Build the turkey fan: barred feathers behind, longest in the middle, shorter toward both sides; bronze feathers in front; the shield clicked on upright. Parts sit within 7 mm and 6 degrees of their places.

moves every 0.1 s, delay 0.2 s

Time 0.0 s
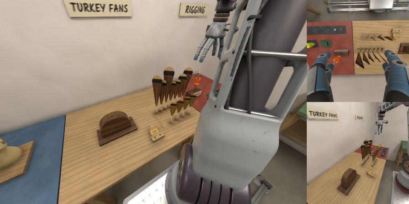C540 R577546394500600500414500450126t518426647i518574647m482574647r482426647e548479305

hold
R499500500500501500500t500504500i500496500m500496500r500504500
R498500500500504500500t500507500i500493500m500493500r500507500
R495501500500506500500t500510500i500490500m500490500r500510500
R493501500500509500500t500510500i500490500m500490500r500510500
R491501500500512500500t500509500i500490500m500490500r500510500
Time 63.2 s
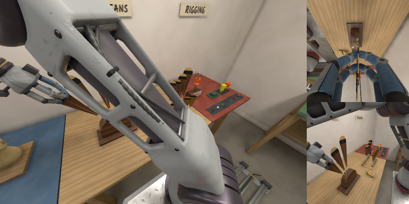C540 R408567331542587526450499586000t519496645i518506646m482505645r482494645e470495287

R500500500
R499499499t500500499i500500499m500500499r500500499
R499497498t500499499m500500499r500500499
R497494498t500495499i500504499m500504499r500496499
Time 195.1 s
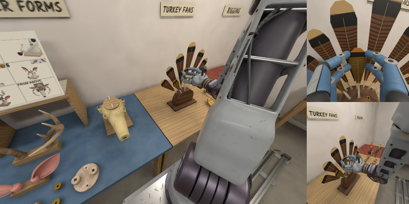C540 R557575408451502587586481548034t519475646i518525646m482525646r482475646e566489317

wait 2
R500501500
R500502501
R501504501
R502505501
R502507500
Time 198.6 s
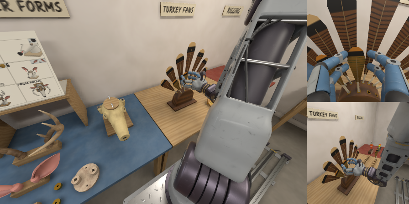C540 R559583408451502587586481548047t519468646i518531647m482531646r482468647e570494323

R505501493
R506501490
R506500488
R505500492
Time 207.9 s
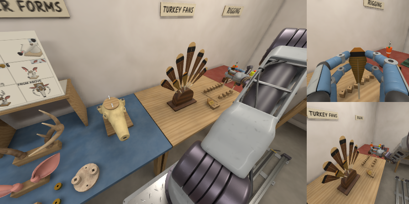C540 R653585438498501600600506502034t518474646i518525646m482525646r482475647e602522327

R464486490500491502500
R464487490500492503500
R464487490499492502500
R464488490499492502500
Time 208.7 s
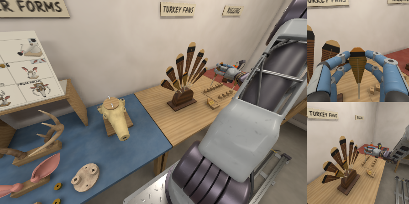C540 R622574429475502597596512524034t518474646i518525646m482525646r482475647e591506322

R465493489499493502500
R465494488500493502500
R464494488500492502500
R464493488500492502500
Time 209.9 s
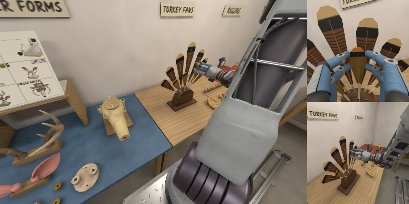C540 R579569419451501587585519548034t518474646i518525646m482525646r482475647e575493318

R500503500
hold
hold
hold
hold
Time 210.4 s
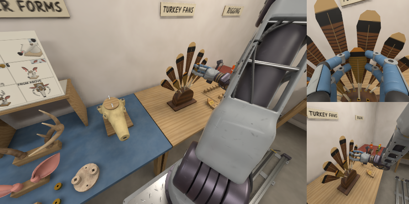C540 R578572419450501587585519548034t518474646i518525646m482525646r482475647e576495320

hold
R499500500
R498501501
hold
R499502500
R499502500
R499502501
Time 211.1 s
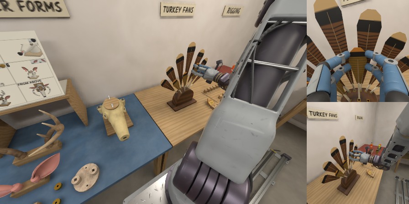C540 R578572419450501587585519548034t518474646i518525646m482525646r482475647e575495320

hold
hold
hold
hold
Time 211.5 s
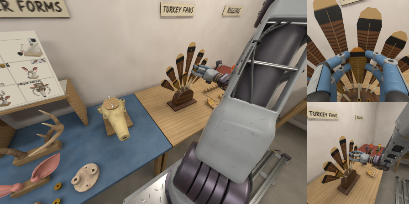C540 R577573420450501587585519548034t518474646i518525646m482525646r482475647e576495321

hold
hold
hold
R500501499
R500502499t500507498i500492498
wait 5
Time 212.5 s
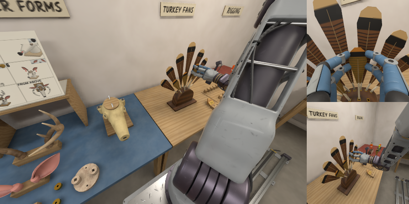C540 R577573419450501587585519548034t518475646i518525646m482525646r482475646e576495321

hold
hold
R500500499
hold
R500500499
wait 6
R500501500
R500502500
R500502500
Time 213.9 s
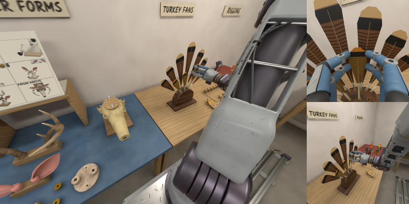C540 R577573419450501587585519548034t518475646i518525646m482525646r482475646e576495321

R500502500
R500502500
R499502500
R499502500
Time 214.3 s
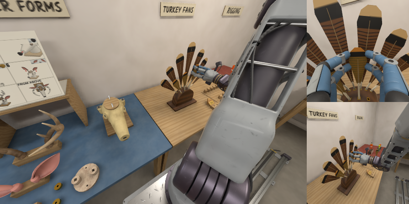C540 R577574419450501587585519548034t518475646i518525646m482525646r482475646e576496321

R499503501
R500503500
R500503499
R500503499
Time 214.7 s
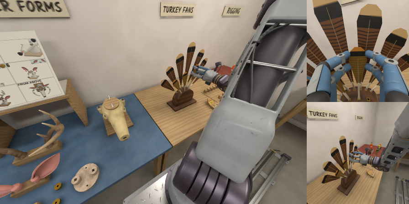C540 R577575419451501587585519548035t518475646i518525647m482525646r482475646e576496322

hold
R499503500
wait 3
R499504499
R499505499
R499506500
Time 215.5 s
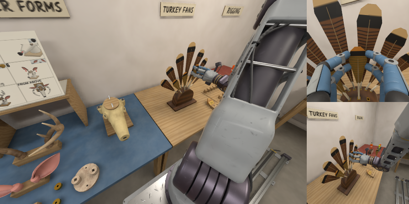C540 R577575419451501587585519548035t518475646i518526647m482525646r482475646e576496322

R499508500i500490498r500507498
R498509499
R498508498t500505499i500490497m500493498r500507498
R499507498t500504500i500493498m500495499r500506499
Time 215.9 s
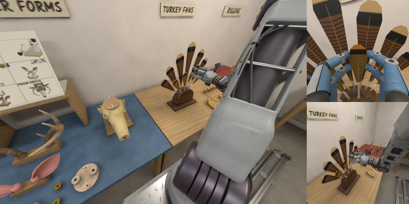C540 R577577419451501587585519548028t518478645i518522646m482520645r482480645e577497323

R500507500t500498502i500502502m500502502r500497502
R499506500t500500502i500501503m500501503r500499503
R498506500t500501502i500501503m500500503
R499506499t500504500i500497501m500497501r500502501
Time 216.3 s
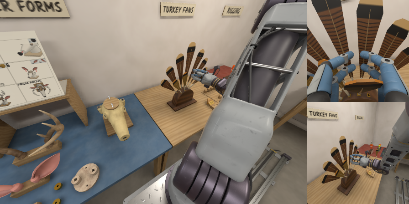C540 R576580418450501587585519548015t518483645i518514644m482515644r482486644e578499324

R499505499t500505500i500495500m500495500r500504500
R500503499t500505500i500494500m500494500r500505500
R500502500t500505500i500495500m500495500
R500502500t500505500i500495500m500494500r500504500
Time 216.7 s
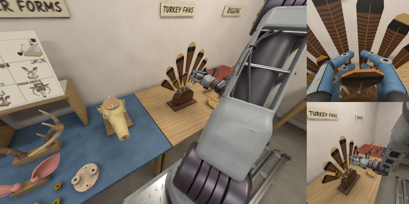C540 R576582418450501587585519548012t518485646i518514647m482514647r482485646e579500325

R499502499t500505500i500494500m500494500r500505500
Rt500505500m500495500
Rt500505500r500505500
Rt500502499i500496498m500496498r500503499
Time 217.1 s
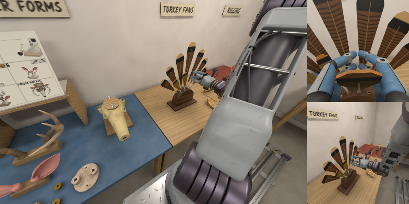C540 R576583418450501587585519548000t518491647i518507647m482507647r482490646e579500326

Rt500506497i500490495m500490495r500509496
Rt500508496i500487494m500487494r500511495
Rm500488495r500511495
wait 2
R500500500499500500500
R500501500498499499500
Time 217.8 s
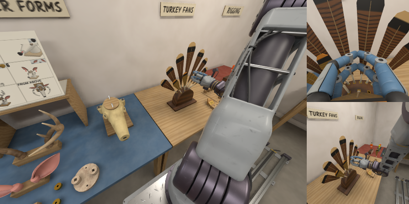C540 R576583418450501587585519548000t518494647i518505647m482504647r482493646e579500326

R500502499497499498500
R500503499496499497500
R500504499495499497500t500503498i500494497m500495497r500506497
R500505499494499497500t500495499i500504499m500505499r500497499
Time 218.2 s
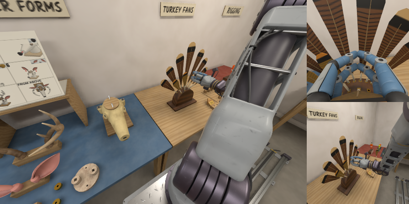C540 R576584418450505586585519549000t518494647i518505647m482504647r482493646e579500325

R500505498494499497500t500490500i500511500m500512500r500491500
R500505498495499497500t500491500i500511500r500490500
R501505498495499497500
R501505498494499497500m500504500
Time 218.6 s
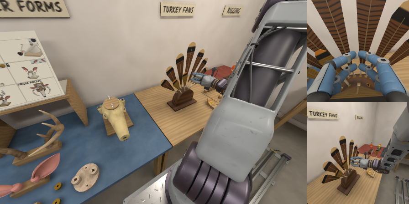C540 R576587417449514585585519548008t518487646i518511646m482511646r482489646e578498323

R500504497494499497500
R500504497494499496500
R500504497494499496500
R500504498494498497500
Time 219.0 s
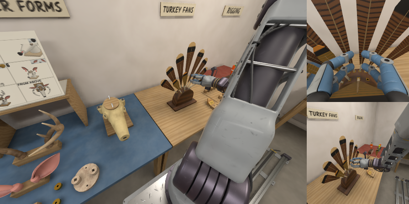C540 R576589416448523582585519548017t518483646i518516646m482517647r482483646e576496322

R501504498495498497500
R501504498495499497500
R500504497494499497500
R500505497494499497500
